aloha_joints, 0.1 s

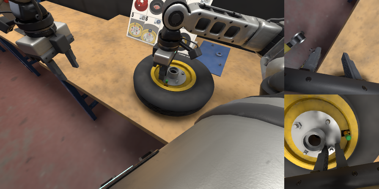R joints 55 70 -52 127 84 -101 -158, 340 -282 85, 0 0 -100, -51 86 0, 17. L joints 102 13 -95 81 -78 90 -72, 466 10 152, 0 0 -100, 65 -76 0, 50. Torso joints 346. Base. Head -32 54. Camera 102 -39 409, 50 -31 -81, -53 -85 0
[1.781, 0.225, -1.659, 1.416, -1.363, 1.564, -1.250, 0.46, 0.965, 1.217, -0.909, 2.219, 1.463, -1.758, -2.755, 0.15, 0.346, 0.000, 0.000, 0.000, -0.557, 0.943]

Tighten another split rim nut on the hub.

[1.781, 0.225, -1.659, 1.417, -1.363, 1.565, -1.250, 0.46, 0.963, 1.218, -0.910, 2.219, 1.461, -1.757, -2.771, 0.15, 0.346, 0.000, 0.000, 0.000, -0.557, 0.943]
